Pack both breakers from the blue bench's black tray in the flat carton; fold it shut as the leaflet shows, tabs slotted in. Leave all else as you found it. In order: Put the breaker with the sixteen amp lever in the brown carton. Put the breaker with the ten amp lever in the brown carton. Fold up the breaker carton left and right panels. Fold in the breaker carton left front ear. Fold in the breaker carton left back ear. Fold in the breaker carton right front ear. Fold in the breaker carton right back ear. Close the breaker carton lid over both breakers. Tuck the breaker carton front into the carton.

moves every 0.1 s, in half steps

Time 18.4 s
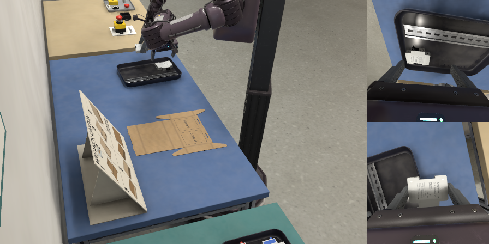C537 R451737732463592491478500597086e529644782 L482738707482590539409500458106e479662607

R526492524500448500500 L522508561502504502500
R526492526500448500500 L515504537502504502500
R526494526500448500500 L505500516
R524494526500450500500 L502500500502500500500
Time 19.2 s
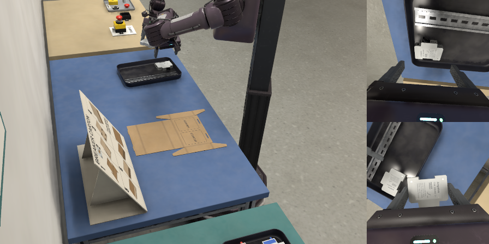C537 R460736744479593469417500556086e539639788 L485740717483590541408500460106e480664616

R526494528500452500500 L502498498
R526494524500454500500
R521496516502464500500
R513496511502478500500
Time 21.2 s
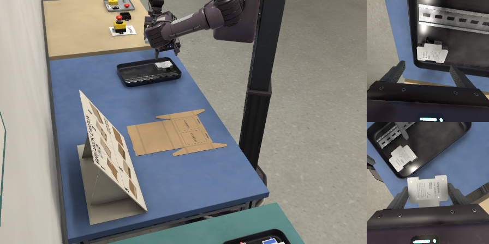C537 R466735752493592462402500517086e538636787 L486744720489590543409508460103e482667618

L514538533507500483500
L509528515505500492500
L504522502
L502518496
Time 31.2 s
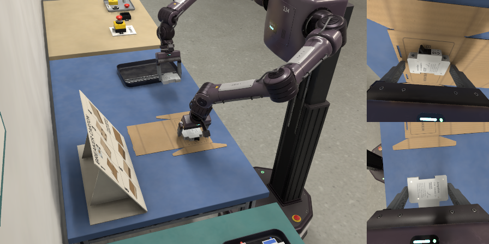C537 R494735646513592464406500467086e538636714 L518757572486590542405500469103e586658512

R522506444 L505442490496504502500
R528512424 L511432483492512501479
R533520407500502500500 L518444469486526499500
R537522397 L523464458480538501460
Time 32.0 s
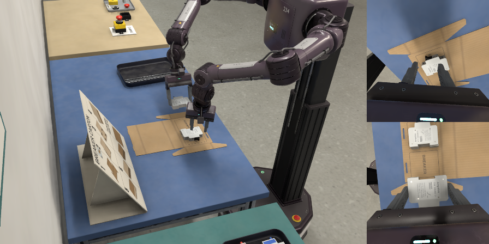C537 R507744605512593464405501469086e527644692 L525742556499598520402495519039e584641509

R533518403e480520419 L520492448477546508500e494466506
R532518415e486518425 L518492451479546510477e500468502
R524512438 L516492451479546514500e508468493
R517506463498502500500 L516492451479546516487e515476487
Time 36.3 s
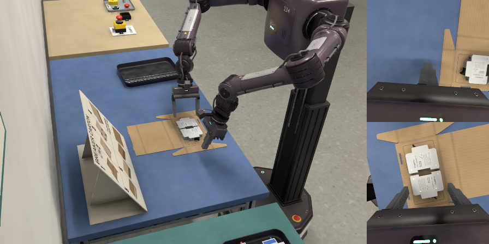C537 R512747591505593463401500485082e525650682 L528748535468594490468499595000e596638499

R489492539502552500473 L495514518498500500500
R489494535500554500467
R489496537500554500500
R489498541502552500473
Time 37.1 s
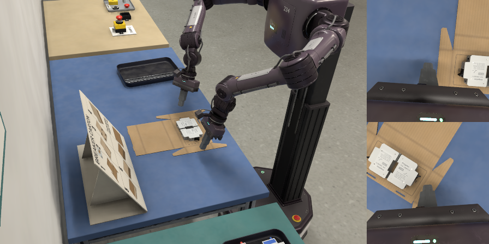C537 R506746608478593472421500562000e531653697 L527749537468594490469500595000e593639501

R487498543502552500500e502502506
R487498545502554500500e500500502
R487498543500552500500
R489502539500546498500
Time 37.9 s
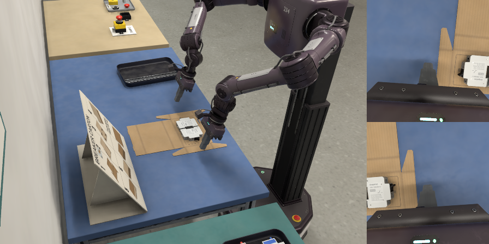C537 R502749621467594490469500595000e532655698 L527750537468594490468500595000e593639501

hold
hold
R506510496 L500510506
R507524487 L499522510
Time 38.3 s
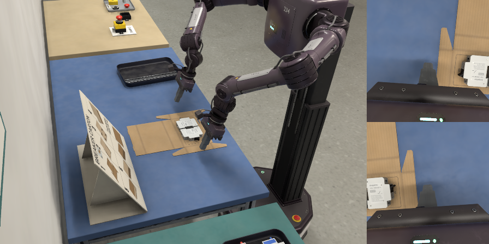C537 R502750621467594490470500595000e532656698 L527750538468594490468500595000e593640502

R507534481 L497532514500502500500e477516520
R507538479 L497536516
R507530483 L499530514500500500500
R507520491 L503520510
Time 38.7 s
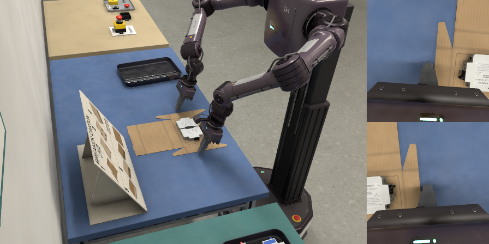C537 R503758617467594490470500595000e531660693 L526758541468594490469500595000e589644505

R506510494 L501510508
R506508496 L500508506
R504504496 L500504506
R504500494 L501500508
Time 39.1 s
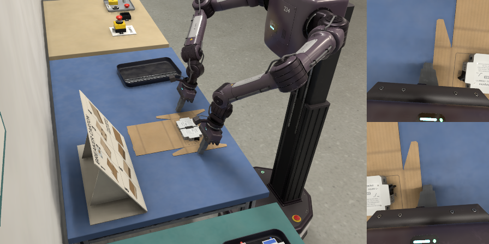C537 R503760616467594490470500595000e531661692 L526760542468594490469500595000e588645506

R505496492 L501498508
R504492494 L500492506
R502488498 L500486504
R504484496 L500484506
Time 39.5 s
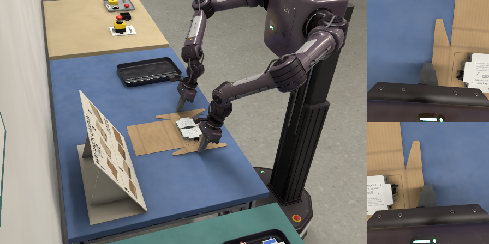C537 R504759615467594490470499595000e531661691 L526759543468594490469500595000e587645506

R504482494 L501482508
R505480490 L499480510
R505478486 L497478512
R507476481 L495476516
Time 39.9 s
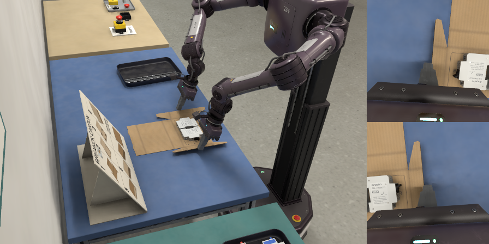C537 R504755614467594491470499595000e531660691 L525755544468594489469501595000e587643506

R508476475 L494476523
R510478471 L494478529
R512486469498498500500 L492488531
R512496467 L492498531
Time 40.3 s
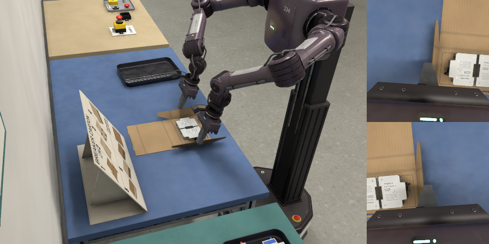C537 R506751609466594490470499595000e529659687 L524751549468594489469500595000e585642508

R510512471 L492512529
R508522477498500500500 L494520525
R511520479 L494518523
R511512479 L496510524
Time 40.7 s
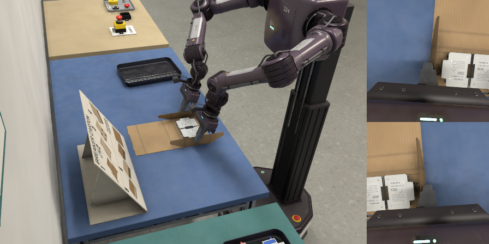C537 R507754604467594490469500595000e529662682 L522754554468594490469500595000e582645512

R509506481 L497508520
R507502485 L497504516
R505500490 L499500510
hold
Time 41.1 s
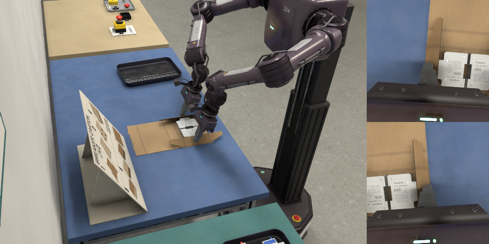C537 R508756602466594490469499595000e529663679 L521756556468594489469501595000e580646514

R505496492
hold
R504496494
R500490504 L502490498
R497484514 L505484488e507484487
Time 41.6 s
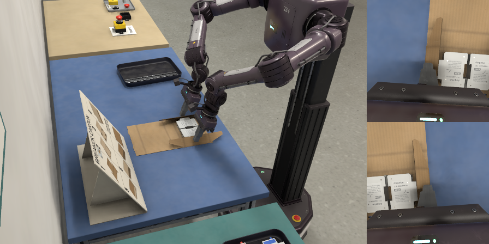C537 R508755602467594490469499595000e529663680 L521755556468594489469500595000e580646514

R494482527 L510482475
R493482535 L514484471
R493484535 L516486467
R496482530496500500514e502480532 L520490468500500500514
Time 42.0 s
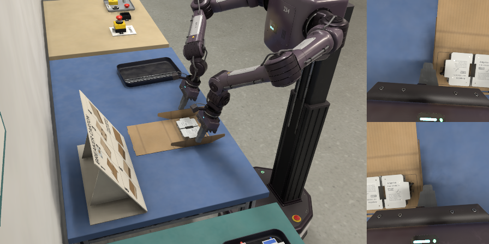C537 R506752609467594489469500595000e530660687 L524752550468594490469500595000e584642509

R503472512490494499507 L536494475500500500512
R510462493486486499512 L555500486500500500528
R511472479488476505500 L576504498
R508486469495468510519 L591508507500500500523
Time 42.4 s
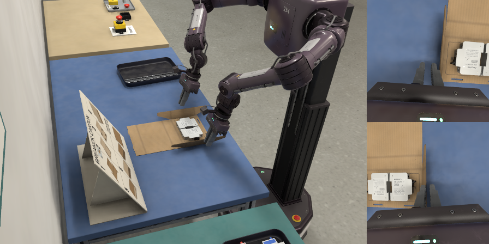C537 R507746608468592478459508591014e531656695 L535752547468594490469500595012e591641503

R507494465499466512500 L589514514
R509494463499466512508 L579520516500500500517e529528486
R509496465499466512500 L559516516e523528492
R509498465499466510506 L539510511
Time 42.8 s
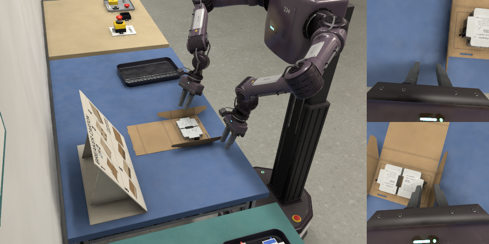C537 R509745600466589469437503577028e530655694 L552755550468594490469500595037e598646499

R509500465497466508500 L519504507
R512506467499464508500
R514512467498464506500 L502498502
R516516467498464502500
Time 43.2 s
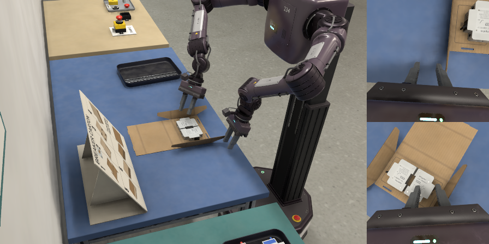C537 R511746593471587459418500557034e529655691 L554756551468594490469500595037e599647499

R518518469498464500500
R516520473500464500500
R514520479500472500500
R511516483500480500500
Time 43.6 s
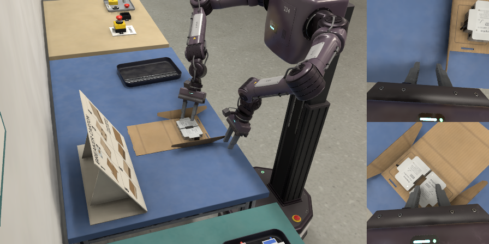C537 R514751586483586453406500535034e528656687 L554756551468594490469499595037e599647498

R508518493500488500500
R504518500
R500518502
R500516500 L500498504
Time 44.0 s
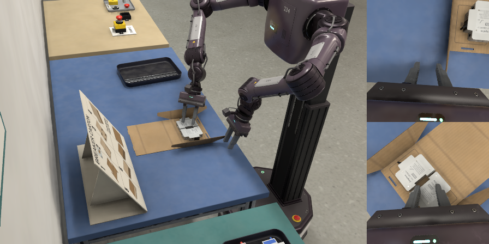C537 R515754585485586452404500529034e528658685 L554756551468594490469499595037e599647498

R500516502500500500500 L497500514
L490500529
L483500537
L479502542
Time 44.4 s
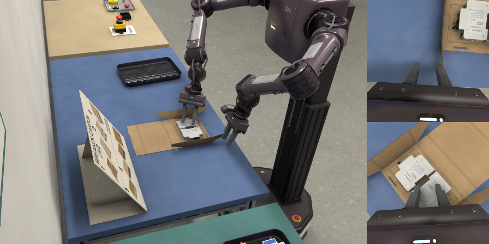C537 R515754585485586451404500529034e528658685 L552756557468594490469499595037e594649502

L475500540
L468496532
L465492515
L468488498
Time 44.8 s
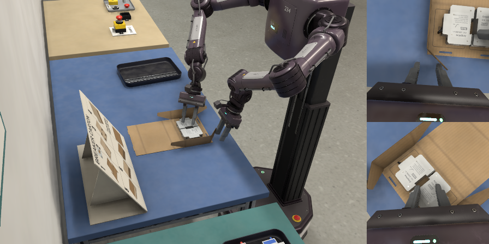C537 R515754585485586451404500529034e528658685 L546755564468594490469500595037e587651508

L471490482
L474494476
L473496482
L469498494
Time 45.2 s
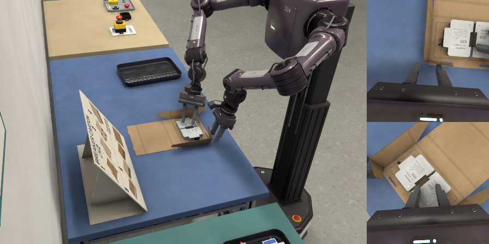C537 R515754585485586451404500529034e528658685 L540754560468594490469500595037e588649507

L466500504
L467500508500500500489
L472500502
L479498493500500500463e490490507
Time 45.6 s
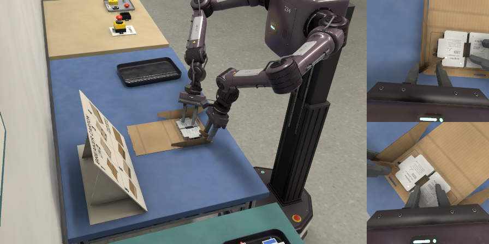C537 R515754585485586451404500529034e528658685 L533754560468594490469500595032e585649510

L491498487e498490500
L495498486
hold
L498500496
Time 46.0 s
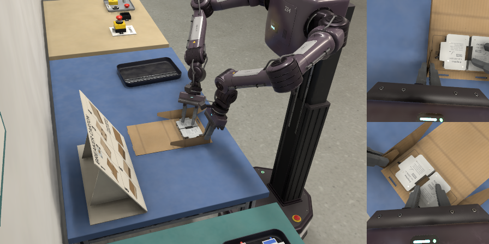C537 R515754585485586451404500530034e528658685 L531753558468594490470500595005e585648509

hold
hold
L500500496500498502520
hold
hold
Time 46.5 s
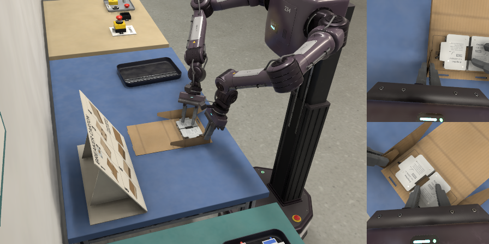C537 R515754585485586451404500530034e528658685 L531753558468594491470499595005e585648509

L498500498498498500500
hold
L502500500
L502490500
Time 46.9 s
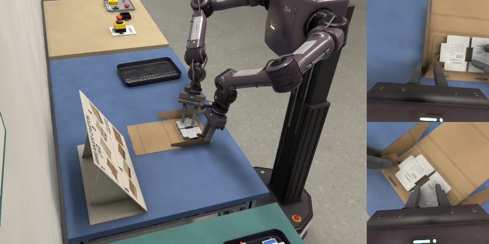C537 R515754585485586451404500530034e528658685 L531753558468594490469500595026e585648509

L502476500
L496464496502500500497
L491460491506500502500
L474472476512500503486
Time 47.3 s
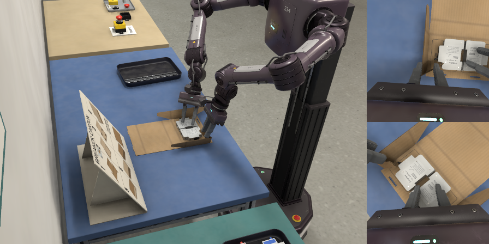C537 R515754585485586451404500530034e528658685 L530747557467594492469498595025e587644507

L451490455523500506500
L434504443531500510484
L425510437533500510500
L422520442531500510500
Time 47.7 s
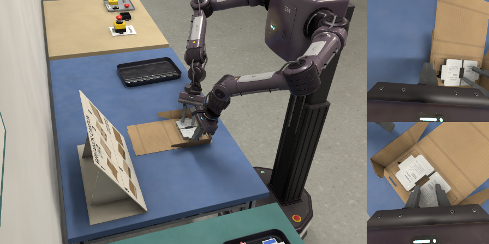C537 R515754585485586451404500529034e528658685 L517747546462592510469477592000e596645500

L423536456525500510500
L433538485517502507500e472528526
L449524518510502503500
L465508541
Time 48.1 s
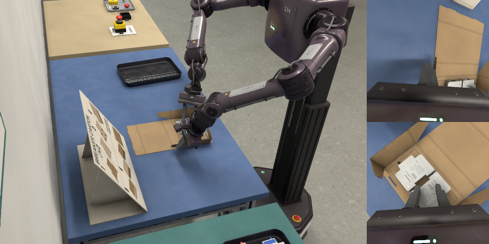C537 R515754585485586451404500529034e528658685 L502753542458588523472463588000e592650504

L482500551
L494496555
L506494556
L517492545
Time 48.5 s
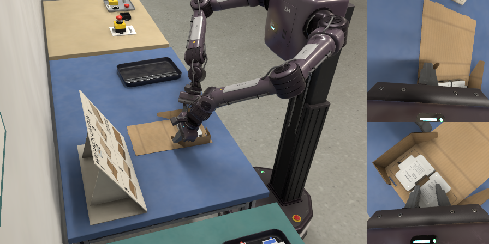C537 R515754585485586451404500529034e528658685 L500753553457588523471463588000e588652508

L528494528
L533496510
L532498500
R502510504 L516498495
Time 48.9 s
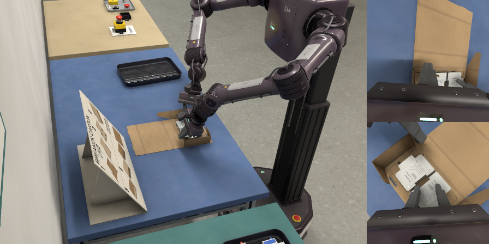C537 R515754585485586451404500529034e528658685 L506751557457587523471463588000e591651505

R502500504 L492494495
R502490504 L475484494
R500480506500504500500 L469472494
R499472508500512500500 L482458499502500502500
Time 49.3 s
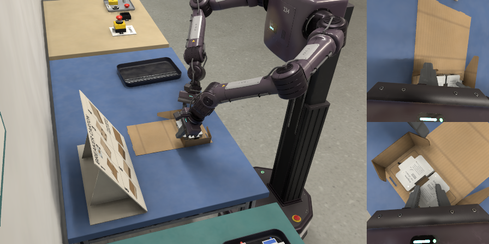C537 R514752585485586452405500531034e528657686 L502749555458587523471463588000e589650506

R499472514500522500500 L507448508508500503500e511474485
R497472518500530500500 L525456516504508506514e515476483
R494472523500536500500 L534478524493520509508
R494476529500538500503 L532498526485526509513
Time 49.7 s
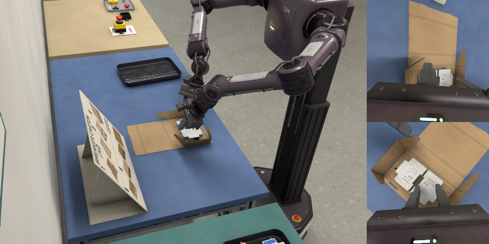C537 R513746589475586456413500550034e529656690 L505740558456585527480461590000e593645502

R497482538502536496500e503494512 L524504524481528509500
R501490546501536492500e503492516 L520506523479528510519
R504498552501536490500 L520506521479528510500
R508502558501536490496 L521506516480528507511
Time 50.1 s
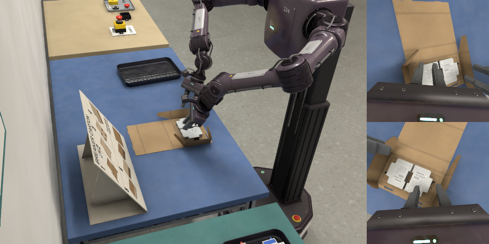C537 R513744599468588465431504572037e530655695 L510741563455586523502475597019e591643503

R508502560501536488500 L521504516480528507500
R510504559501534488493 L519504519479530510506
R508504560501534488500 L517506517481530509500
R517512561503534490500 L517512519482530507503
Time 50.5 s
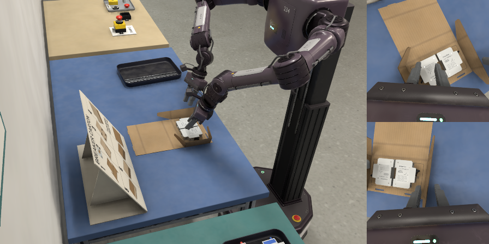C537 R514745612468591474453509588030e533655702 L513743567454587520525491596031e589642505

R533520562505532492500 L518518521486532507500
R552530552508522495505 L514522521492534505500
R569540537512510499500 L510526521496536502500
R566538523512502503507 L507526520498532502500
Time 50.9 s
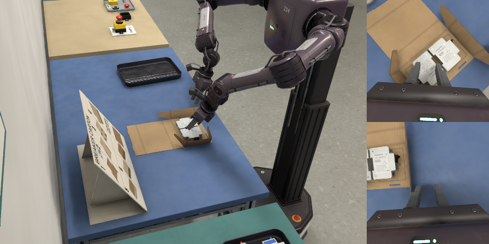C537 R524751623468594485469505595030e536658705 L516748573457587525549499587034e586643507

R549528514508500503500 L507526516500524500500
R531518510506500502500 L505524512500516500500
L502522506
L502520502
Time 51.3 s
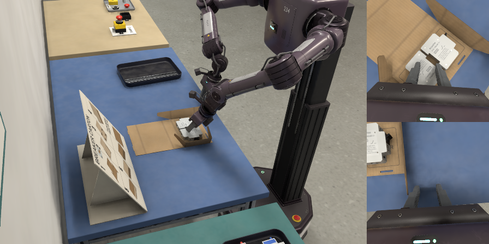C537 R531756626467594489469500595037e537661703 L517753575461587530560500580034e584645509

R502498500 L502518502
L502516502
hold
L504516500500500498500
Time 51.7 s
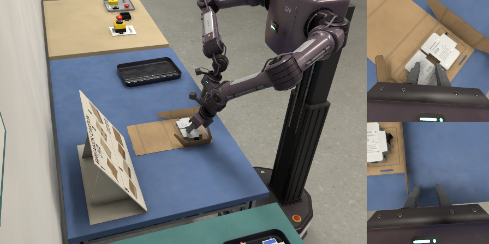C537 R532755626467594489469500595037e537661703 L516754575460586530560500580034e584646510

hold
hold
hold
hold
R498500498
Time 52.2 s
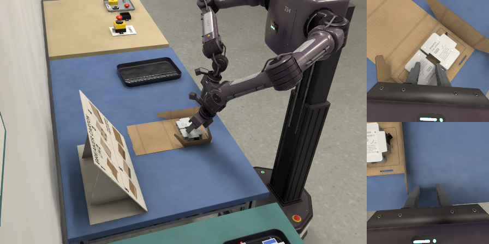C537 R531756626467594489469500595037e537661703 L516754575460586531560500580034e584646509

hold
R500500500
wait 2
R505500486
R512500469e485512463
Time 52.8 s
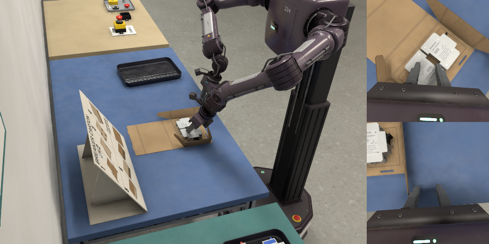C537 R532756624467594489469500595037e536662702 L516754575460586530560500580034e584646509

R511500457e482516451
R508498451e486518447
R500498452
R491496459
